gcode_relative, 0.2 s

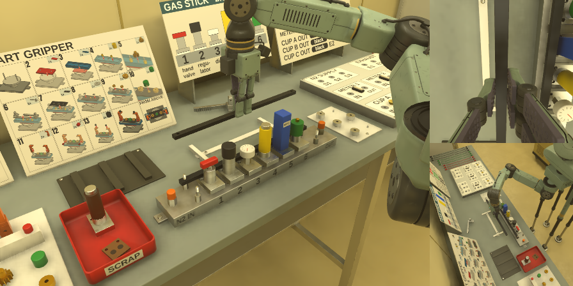R 698 -29 124, 1 0 -100, -100 1 -1, 13. Base. Camera 96 460 526, 69 -47 -55, -58 -81 -4

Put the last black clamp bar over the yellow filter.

G91 G1 X-41.0 Y9.9 Z31.9 A0.0 B0.0 C0.0 S6.6
